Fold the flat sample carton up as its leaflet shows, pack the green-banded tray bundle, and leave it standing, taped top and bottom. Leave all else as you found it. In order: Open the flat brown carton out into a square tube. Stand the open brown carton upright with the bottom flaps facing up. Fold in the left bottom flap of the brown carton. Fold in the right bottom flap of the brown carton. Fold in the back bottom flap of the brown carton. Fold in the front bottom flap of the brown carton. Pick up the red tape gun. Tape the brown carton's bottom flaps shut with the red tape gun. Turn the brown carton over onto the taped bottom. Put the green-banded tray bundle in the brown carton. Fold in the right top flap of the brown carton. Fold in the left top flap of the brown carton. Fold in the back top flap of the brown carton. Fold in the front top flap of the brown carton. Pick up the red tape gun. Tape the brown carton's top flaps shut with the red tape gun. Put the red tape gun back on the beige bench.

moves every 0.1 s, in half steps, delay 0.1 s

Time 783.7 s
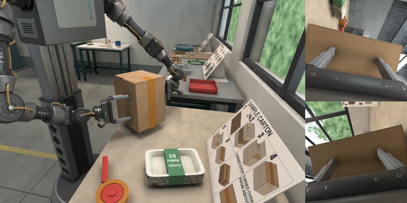C527 R471607440595498530503600498110e374575377 L508607471458500409497400501109e499554541

L490502494e484516502
Le495508496
hold
hold
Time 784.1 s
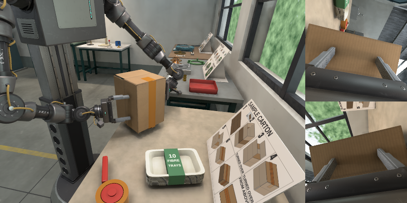C527 R471608440596499528501600500110e374575377 L508608472460501408499400499109e498556542

R508502507505502508500 L487500489505496508500
R509504505514506514500e507500505 L487504489512492513500
R510506508516506519500 L488506493517488517500e427548555
R512508509519508522500 L491508495521484519500e421546555
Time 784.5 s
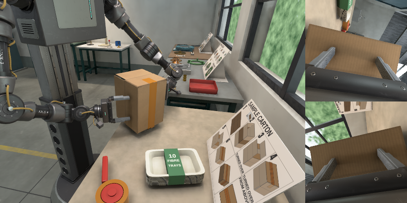C527 R471608439597503525495600507110e374575378 L507608472464506407506400492109e490561549

R513510505522510526500 L491512495524482522500e416544555
R513512505523510528500 L492514493525480523500e420536551
R511510504523508530500 L492512493527480524500e431526544
R511510504523508530500 L490512492528480522500e441518537
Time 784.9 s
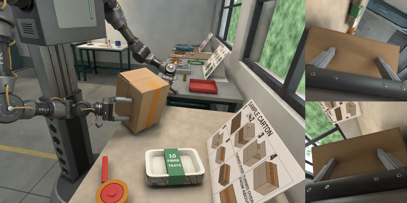C527 R472611439597517519479595523110e373576378 L508611472475518405522405476109e476567560

R510512502522508532500 L488512491528482522500e449516527
R510512502520508531500 L488512491528482522500
R512510502520508531500 L489510489529482520500
R512510502519506533500 L491510490529484520500
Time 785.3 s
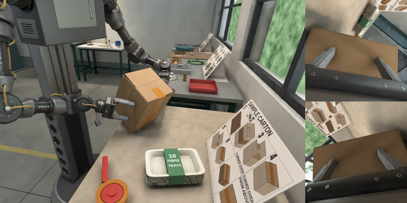C527 R473613437593534516463585538110e373575377 L508613473484535408538416462109e468569565

R511510504519506533500 L489510489529484520500
R511512504520502531500 L489512489528486522500
R510512506523500530500 L489512489525490523500
R510516506523496528500 L489518489524494527500
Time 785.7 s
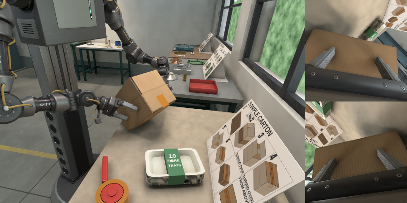C527 R474616436584551518448570549110e376573373 L508615473488552415553431451109e467569566

R510518506526494527500 L487524489523496528500
R511524504526492527500 L487530489521496528500
R511526504526492527500 L487530489521498530500e541486477
R510526506526494527500 L487532490521498530500e551480479
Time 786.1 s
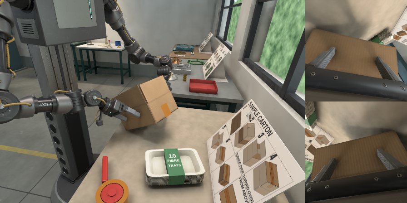C527 R475621435573562529435550557110e382568365 L508620473481562424565450443109e473568562

R510526508527494525500 L488532491521498530500e554476478
R512528509527494525500 L488534491521496530500e551480468
R512530507526494527500 L488534487520496531500e550480459
R512536507526494527500 L488542487520496531500e549482451
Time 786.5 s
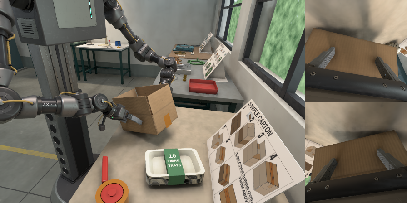C527 R475627435560569541426528561110e388565362 L507627473471569433574472439109e484563557

R515542506526494527500 L488548487520496531500e548484442
R515548506526494527500 L487552489521496530500e545486429
R515544506522496526500 L489548489519496529500e540484425
R510530506515498517500 L490534492512498520500e528488444
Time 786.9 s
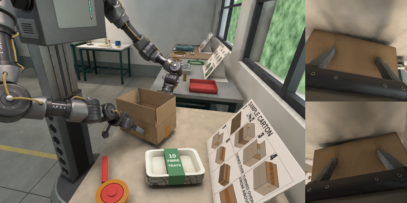C527 R477637433545571553421505561110e397563364 L507636473459571443579496439109e493559546

R506512507 L493518495e515494473
R496498499504500500500 L499506504e508492501
R485492488 L507500516e513486510
R476486473 L518492526e518478520
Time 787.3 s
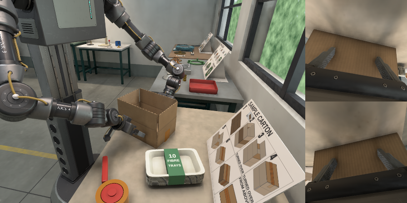C527 R476638432543571556421500561110e397563363 L508638474457570444579500439109e496557543

R474480468 L527482530e521474523
R482484476 L519486522e515480517
hold
hold
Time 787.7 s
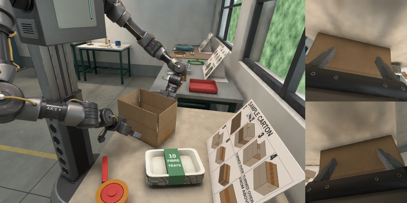C527 R472635428543571556421500561110e393561359 L511635478457571444579500439109e499553546

hold
hold
R507490460489494506500 L515460489508492501500
R513478422479490511495 L531418480516484502500e522464537
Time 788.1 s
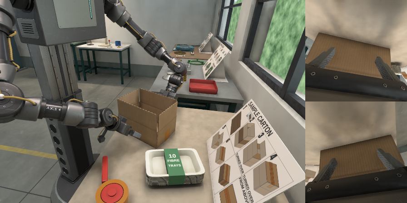C527 R473635426542572555420500560110e394560358 L512633478457571444580501440109e499553547

R518468393471488514500 L543388478519478501500e533444547
R514468394470486516490 L539386483519476501500e537438542
R512464391468486516500 L531386486517474500500e534436539
R508464391469486514496 L526390489518474498500e533436532
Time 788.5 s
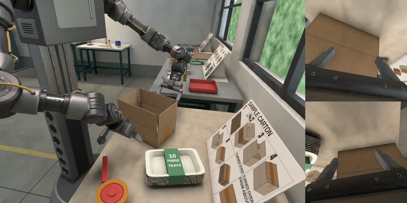C527 R476628406530585543415503552100e403548349 L520611474466578448589508455109e506541556

R508458391471488514500 L517392483516472498500e530442522
R509456394471488514495 L510390474515468495500e530442512
R509454394468488516500 L498390467513466494500e528444505
R508456396468488516496 L491392469511464494500e532434500
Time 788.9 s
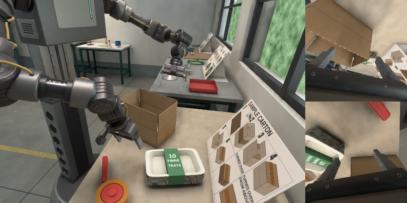C527 R477620385519594527411505545091e411535344 L522590469480585451597508475109e512530559

R506454395468488516500 L481396471509462493500e536424497
R505452394468488516500 L480394475508460490500e539408489
R500448395469488514500 L475392477506460490500e540394479
R499446399469488514500e538420491 L476398480504464491500e537394471
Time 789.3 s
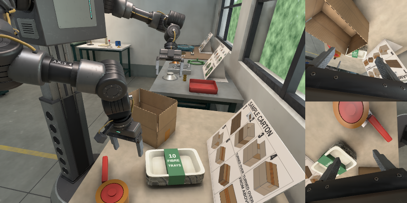C527 R478611365508599508407504536087e418523341 L518569464499588453600502502109e519512557

R499444399471488514500e543406493 L484436487502476494500e524428477
R503438398468490516503e547402501
R503436398468490516500e543408506 L500498500
R504440407471490514500e537422510 L503502503499500502500
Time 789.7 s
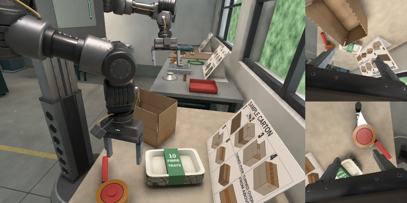C527 R478600345498599489404502529090e426506341 L516561463506588454599499512109e522503554

R501460438481494510496 L501500503
R498482471
hold
hold
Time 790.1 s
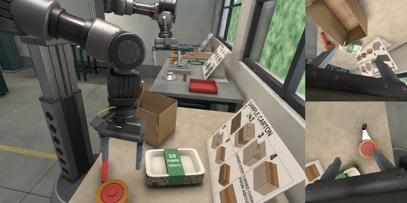C527 R478595337495598480404500526086e428500342 L516561463506588453599500512109e522504554

hold
hold
hold
hold
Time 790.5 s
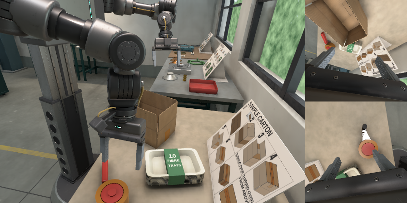C527 R478595337494598480404500526086e429500342 L516561463506588453599500512109e522504554

hold
hold
hold
B500500504
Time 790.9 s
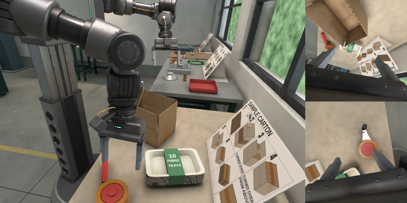C527 R478595337495598480404500526086e429500342 L516561463506588453599500512109e522504554

B499500516
B498500534
R502498505498498499500 L500500504 B498500550
L501500509 B497500561
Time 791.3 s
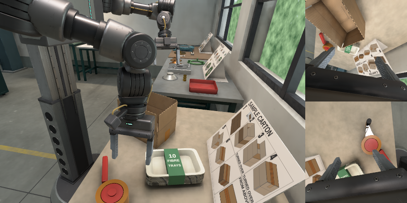C527 R489595345497598480402500517086e440500346 L516561474510588454598500521109e515504566

B497500567
R501498503 B497500568
B497500563
B497500552
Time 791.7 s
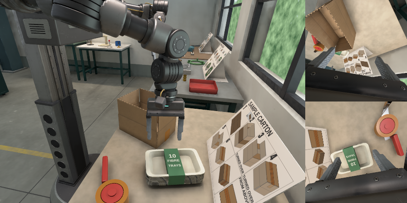C527 R513595370501598479400500497086e464500360 L514561502519588457592500540109e494504591

B498500538
R497500497 B499500521
hold
R498502493 L502500494
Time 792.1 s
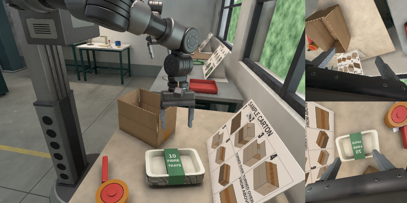C527 R520594380502598479401500490086e473500367 L512561512522588458589500547109e485504599

hold
hold
hold
hold
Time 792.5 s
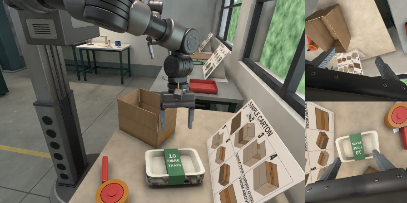C527 R520595379502598479400500490086e472500366 L512561510522588458589500546109e486504598

hold
hold
hold
R500504500 L500504500
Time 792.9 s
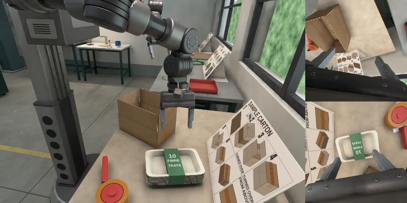C527 R520595379502598479400500490086e472500366 L512561510522588458589500546109e486504598

R500516500e500516500 L500516500e500516500
R499534502e500534500 L499534502e500534500
R500550500e500550500 L500550500e500550500
R501556498e499554502 L500558500e498554499
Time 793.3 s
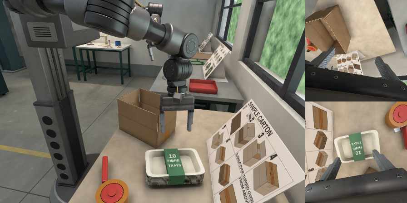C527 R520601379502598479400500490086e472506366 L512567511522588458589500546109e486509598

R501550498e499546502 L501550498e498548499
R500538500e500538500 L500538500e500538500
R497536501e501538498 L500534500e502538501
R497530501e500536496 L497530501e502536501
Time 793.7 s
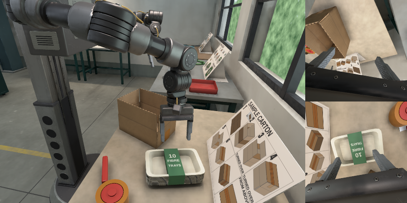C527 R520610379502598479400500490086e472514366 L512576510522588458589500546109e485518598

R500516500
L500504500
hold
hold
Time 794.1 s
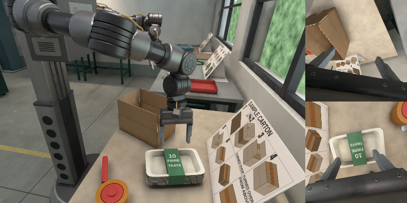C527 R520611379502598479400500490086e472517366 L512578511522588458589500546109e486521598

hold
hold
R501534498500502500500
R501566496
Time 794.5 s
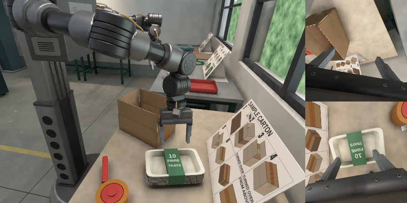C527 R520613379502598479400501490086e472518366 L512578511522588458589500546109e486521598

R501586496500502500500
R503582497500502500500
R501578498500502500500
R501572498 L500500500
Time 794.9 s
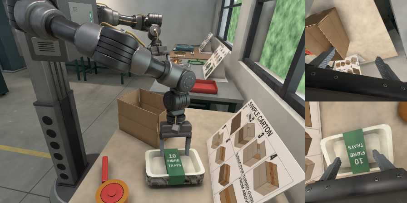C527 R521629378501598479400500492086e473529372 L512578511522588458589500546109e486521598

R500558500
R498544499
R498526499
hold
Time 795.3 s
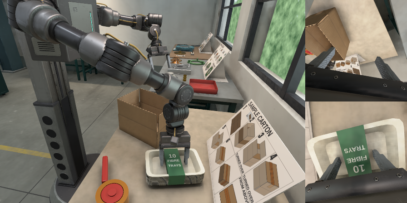C527 R520639378501598479400500492086e473535376 L512578511522588458589500546109e486521598

hold
R500498500
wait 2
R500500500500500500496
hold
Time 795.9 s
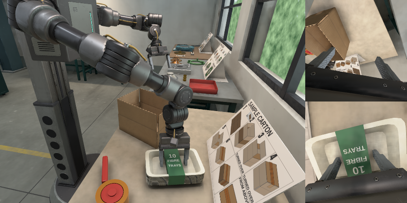C527 R520639378502598479400500492086e473535375 L512578511522588458589500546109e486521598

hold
R500500500500500500496
hold
R500500500500500500496
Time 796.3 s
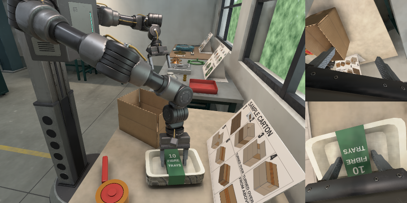C527 R521639378502598479400500492078e473535376 L512578511522588458589500546109e486521598

hold
R500500500500500500496
hold
R500500500500500500496
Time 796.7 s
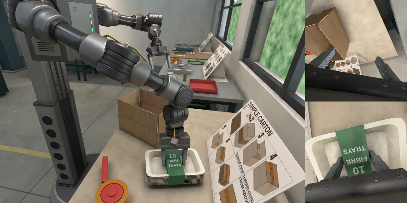C527 R521639378502598479400500492070e473535376 L512578511522588458589500546109e486521598

hold
R498500499500500500496
hold
R500500500500500500496
